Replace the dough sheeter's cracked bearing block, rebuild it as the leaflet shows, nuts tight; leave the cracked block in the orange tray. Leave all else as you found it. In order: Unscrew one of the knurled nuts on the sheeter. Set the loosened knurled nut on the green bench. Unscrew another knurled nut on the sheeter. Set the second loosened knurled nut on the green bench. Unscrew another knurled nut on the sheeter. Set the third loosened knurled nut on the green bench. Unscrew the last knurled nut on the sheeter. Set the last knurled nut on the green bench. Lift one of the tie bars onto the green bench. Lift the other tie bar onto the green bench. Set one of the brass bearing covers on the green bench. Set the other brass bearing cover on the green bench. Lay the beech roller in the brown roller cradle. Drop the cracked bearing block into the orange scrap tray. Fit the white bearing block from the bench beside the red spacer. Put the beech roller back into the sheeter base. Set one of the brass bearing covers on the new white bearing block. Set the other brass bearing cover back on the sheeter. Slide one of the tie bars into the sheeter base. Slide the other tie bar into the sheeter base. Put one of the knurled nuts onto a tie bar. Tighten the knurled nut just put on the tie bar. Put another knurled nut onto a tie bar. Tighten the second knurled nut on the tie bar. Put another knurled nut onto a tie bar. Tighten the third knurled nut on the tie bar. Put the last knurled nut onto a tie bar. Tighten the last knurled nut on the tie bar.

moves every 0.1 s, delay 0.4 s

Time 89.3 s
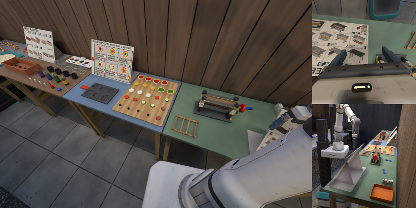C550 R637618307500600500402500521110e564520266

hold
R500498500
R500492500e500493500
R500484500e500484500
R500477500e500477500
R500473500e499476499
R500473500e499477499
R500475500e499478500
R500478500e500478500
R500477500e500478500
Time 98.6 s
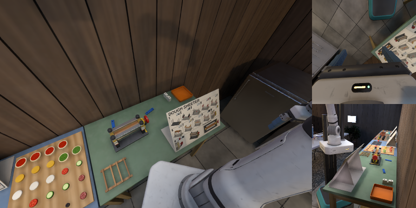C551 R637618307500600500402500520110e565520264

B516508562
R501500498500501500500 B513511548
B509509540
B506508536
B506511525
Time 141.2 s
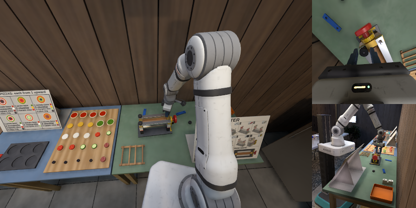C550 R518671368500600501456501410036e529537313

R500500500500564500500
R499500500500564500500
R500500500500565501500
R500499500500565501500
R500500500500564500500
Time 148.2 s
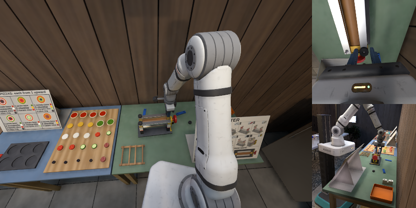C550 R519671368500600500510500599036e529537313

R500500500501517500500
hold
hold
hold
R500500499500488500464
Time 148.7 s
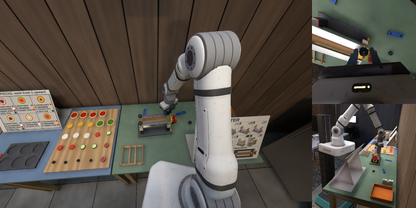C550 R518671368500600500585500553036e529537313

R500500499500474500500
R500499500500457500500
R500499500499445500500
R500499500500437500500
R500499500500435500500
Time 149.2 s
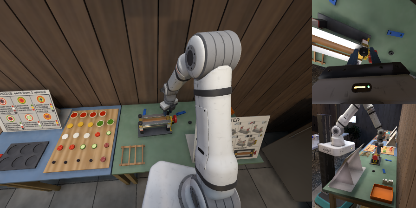C550 R518671368500600500576500565034e529537313

R500499500500435500500
R500499500500436500500
R500499500500436500500
R500499499500436500500
R500499499500435500500
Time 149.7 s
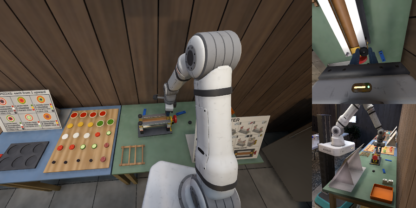C550 R519671368500600500493500600026e529537313

R500499499500435500500
R500499500500435500500
R500499500500436500500
R500499500500436500500
R500499500500435500500
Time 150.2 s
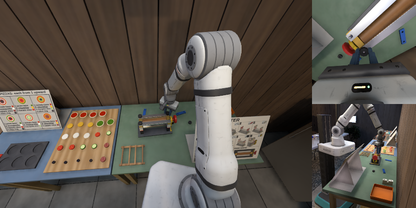C550 R519671368500600500404500527025e529537313

R500499500501435500500
R500499500501435500500
R500499500500436500500
R500499500500436500500
R500499500500436500500
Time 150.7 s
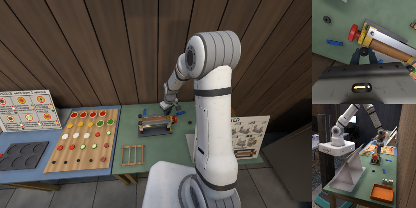C550 R518670368500600500433500425025e529537313

R500499500500435500500
R500499500500435500500
R500499500500435500500
R500499500500436500500
R500499500500442500515
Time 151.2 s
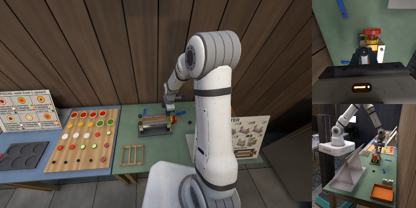C550 R518670368500600500537500407025e529537313

R500499500500472500511
R500500500500507500500
R501500499500539500500
R501500499500556500500
R500500500500563500500
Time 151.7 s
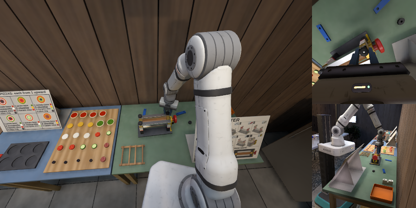C550 R518670368500600500597500476036e529537313

R500500500500564500500
R500500500500564500500
R500499500500565500500
R500500500500565500500
R500500500500564500500
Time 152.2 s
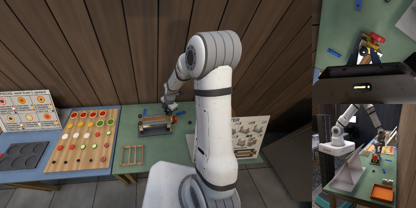C550 R518670368500600500552500415036e529537313

R500500499500564500500
R500500499500564500500
R500500500500565500500
R500500500500565500500
R500500500500565500500
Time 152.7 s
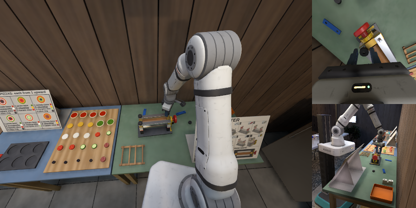C550 R519670368500600500447500415036e529537313

R500499500500564500500
R500499500500564500500
R500500500500564500500
R500500500500564500500
R500500500500565500500
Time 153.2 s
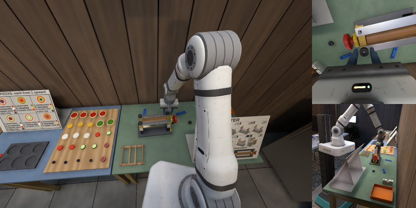C550 R519670368500600500403500522036e529537313

R500500500501565500500
R500500500501565500500
R500499500500564500500
R500499500500564501500
R500500500500564500500
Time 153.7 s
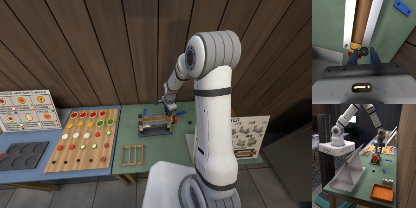C550 R519670368501600500477500597036e529537313

R500500499500560500500
R499500500500540500500
R500499500
hold
R500500500500500500500
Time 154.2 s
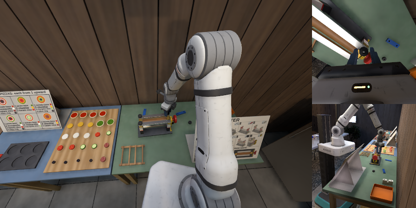C550 R518670368500600500570500572036e529537313

R500500500
hold
R500500500500493500464
R500500499500482500500
R500500500500467500500
R500499500500451500500
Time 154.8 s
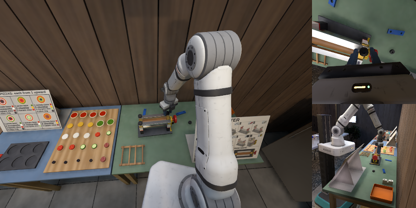C550 R518670368500600500585500553036e530537313

R500499500500440500500
R500499500501436500500
R500499500501436500500
R500499500500436500500
R500499500500435500500
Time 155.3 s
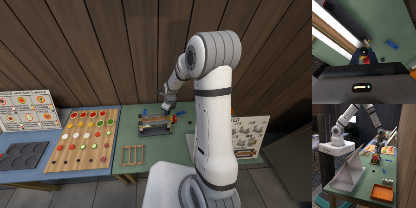C550 R518670368500600500537500593026e529537313

R500499500500435500500
R500499499500435500500
R500499499500436500500
R500499499500436500500
R500499499500435500500
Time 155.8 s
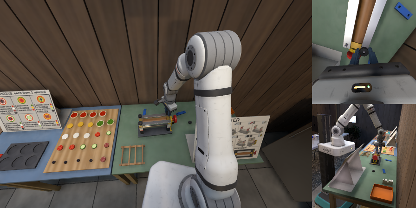C550 R519670368500600500433500574026e529537313

R500499499500435500500
R500499499500436500500
R500499499500436500500
R501499499500435500500
R501499499500435500500
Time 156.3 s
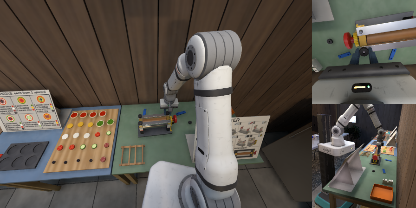C550 R519670368500600500404500472026e529537313

R501500499500436500500
R501500499500436500500
R501500500500435500500
R500500500500435500500
R500500500500435500500
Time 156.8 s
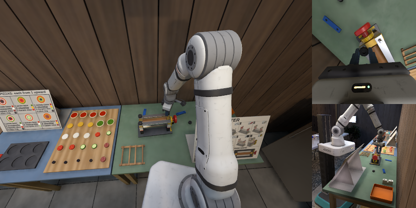C550 R518670368500600500483500402026e530537313

R500500500500436500500
R500500500500436500500
R500500500500455500514
R500500500500490500510
R500500500500525500500
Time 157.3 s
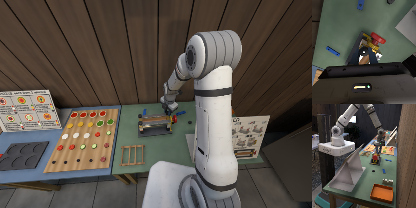C550 R518670368500600500581500441026e529537313

R500500500500548500500
R500499500500560500500
R500499500500564500500
R500499500500565500500
R500500500500565500500
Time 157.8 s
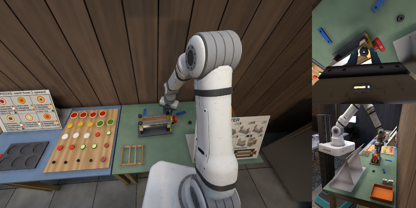C550 R518670368500600500584500445036e529537313

R500500500500564500500
R500500499500564500500
R500500499500564500500
R500500500500565500500
R500500500499565500500
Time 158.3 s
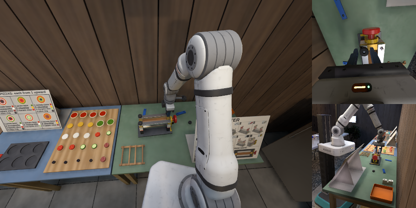C550 R518670368500600501488501401036e529537313

R500500500499565500500
R500500500500564500500
R500499500501564500500
R500499500501564500500
R500500500500565501500
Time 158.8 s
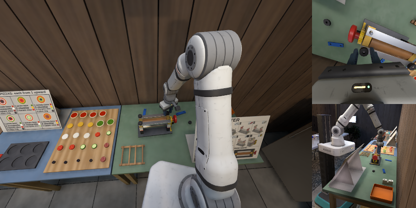C550 R518670368500600500410500457036e529537313

R500500500500565501500
R500500500500564500500
R500500499500564500500
R500500499500564500500
R500500500500565500500
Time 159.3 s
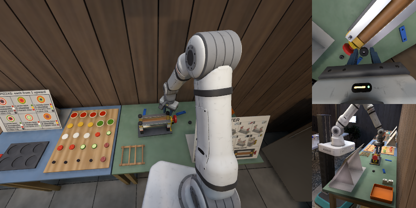C550 R519670368500600500429500571036e529537313

R500499500500565500500
R500500500500565500500
R500500500500564500500
R500500500500551500500
R500500500500527500500
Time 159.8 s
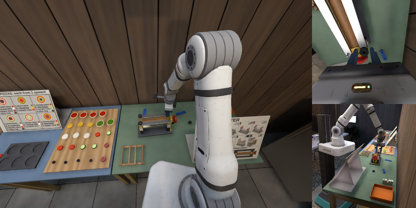C550 R518670368500600500522500598036e529537313

hold
hold
R500499500501488500464
R500499500501475500500
R500499499500457500500
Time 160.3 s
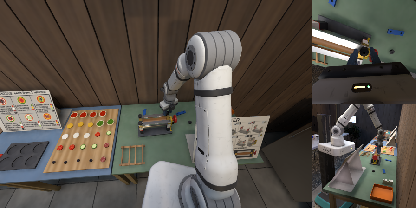C550 R518670368500600500585500553036e529537313

R500500499500444500500
R500500500500437500500
R500500500500436500500
R500500500500436499500
R500500500500436499500
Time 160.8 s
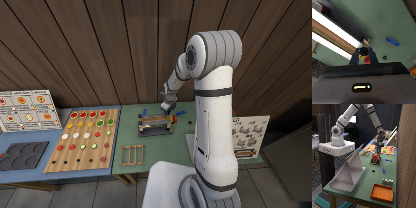C550 R518670367500600500547500588027e529537312

R500500500500435500500
R500500500500435500500
R500500500500435499500
R500500500500436499500
R500500499500436500500
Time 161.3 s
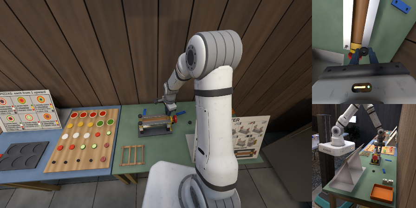C550 R519670368500600500442500581027e530537313

R500500499500435500500
R500500499500435499500
R500500499500435499500
R501500499500436500500
R501500499500436500500
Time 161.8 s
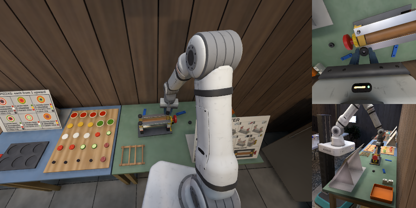C550 R519670368499600500400499495027e530537313

R501500499501436500500
R501500499501435500500
R501500500501435500500
R501500500501435499500
R501500500501436499500
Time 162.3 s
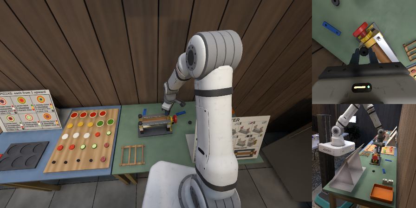C550 R518670368499600500472500404027e530537313

R500500500500436500500
R500500500500435500500
R500500500500439500500
R500499500500460500500
R500497500
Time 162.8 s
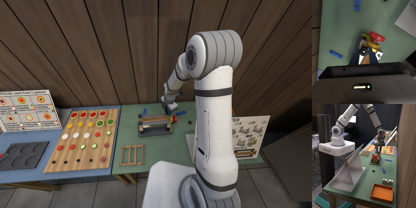C550 R518670368500600500566500425027e530537313

hold
R500498500500500500500
R500500500
R500500500
hold
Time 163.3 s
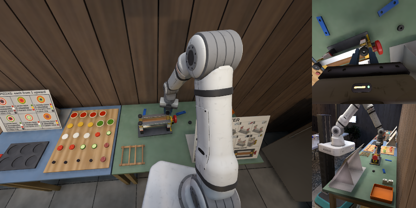C550 R518669368500600500599500484027e530537312

hold
R500494500500501500500
R500487500500503500500
R500480502500512500500
R499478506500522500500
R498482518500533500500
R496489531500541500500
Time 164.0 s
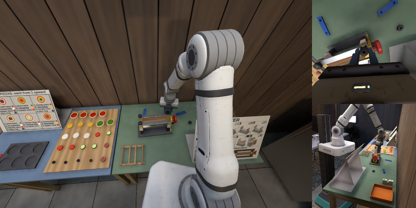C550 R518668368500600500599500483027e530536312

R495499545500548500500
R494506552500554500500
R494513552500557500500
R495519547501558500500
R496526540501558500500
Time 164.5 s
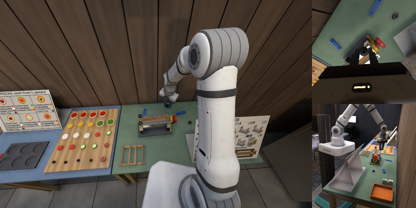C550 R517660379500600500572500431027e530537313

R497531534501559500500
R497538527501559500500
R498543521501558500500
R498549514500557500500
R499551508500555500500
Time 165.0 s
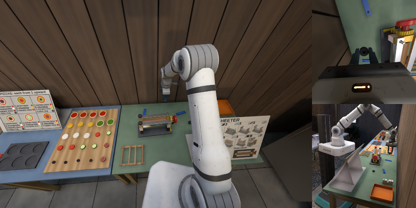C550 R515670402500600500481500402027e528554330

R500548503501548500500
R500539501501538500500
R500528499501525500500
R500519500500514500500
R499512500
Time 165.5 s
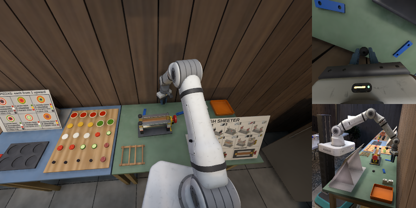C550 R514694408500600500409500459027e526572341

R499508500
hold
hold
hold
R500500500500500500517
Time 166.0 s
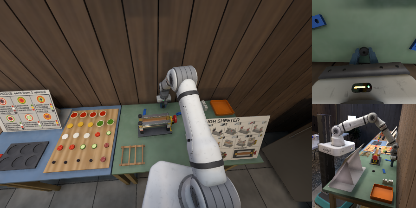C550 R514704409500600500402500482027e525578345

hold
hold
hold
hold
hold
R500496499
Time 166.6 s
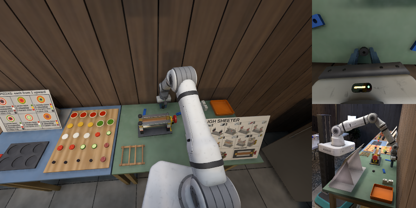C550 R514704409500600500402500482038e525579345

R500488500
R500480500500504500500
R500474500500511500500
R498467496500521500500
R495456492500533500500
R487450481500542500503
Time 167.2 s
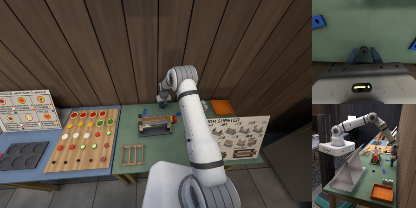C550 R514701409500600500402500482044e525577344

R479450468500549500500
R470459457500550500500
R465468450500548500500
R463476446500546501495
R462479445499545501500
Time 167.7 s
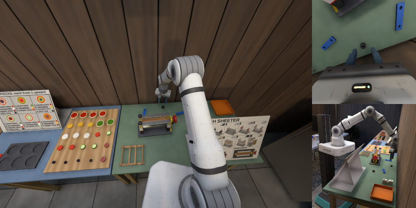C550 R511682403500600500405500533044e525564337

R463480445499545500500
R463480445499545500500
R463480445500544500500
R463480447500543501500
R468487453499540501500
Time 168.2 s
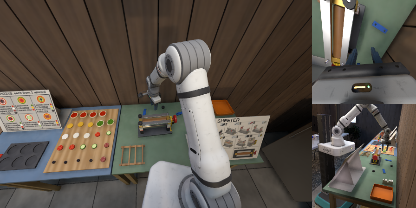C550 R493667378500600501459499591042e518544318

R476498464499537500500
R485508477499530500500
R492514489500521500500
R498513496500513501500
R500508500
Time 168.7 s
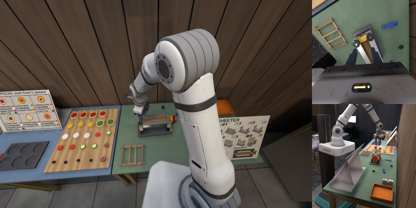C550 R476659353500600501531499595042e512533300

hold
hold
hold
hold
R500508500
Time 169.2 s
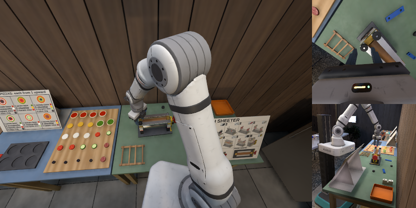C550 R473664348500600500556500583042e508534299

R500516500
R501520500
R501516500500500500460
R501509499500500500460
R500504500500500500460
R500500500500500500466
R500500500
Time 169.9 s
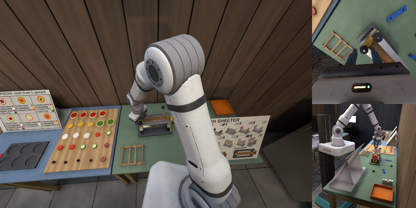C550 R473669348500600500556500583042e506537303

hold
R500500500500498500500
R500500500500488500500
R500500500500475500500
R500500500500458500500
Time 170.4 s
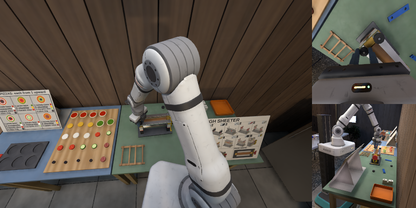C550 R473671348500600500556500583027e505538303

R500500500500445500500
R500500500500437500500
R500500500500435500500
R500500500500435500500
R500500500500436500500
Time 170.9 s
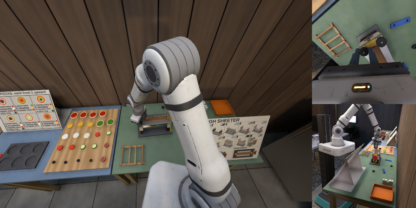C550 R473671348500600500527500596027e505538303

R500500500500436500500
R500500500500436500500
R500500500500435500500
R500500500501435500500
R500500500501435500500
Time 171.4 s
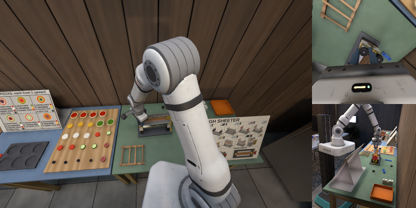C550 R473671348500600500426500568027e505538303

R501500500500436500500
R501500500500436500500
R501500500500436500500
R501500500500435500500
R501500500500435500500
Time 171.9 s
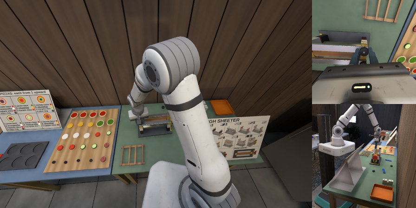C550 R473671349500600500407500463027e505538303

R501500500500435500500
R501500500500436500500
R501500500500436500500
R501500501500435500500
R501500501500435500500
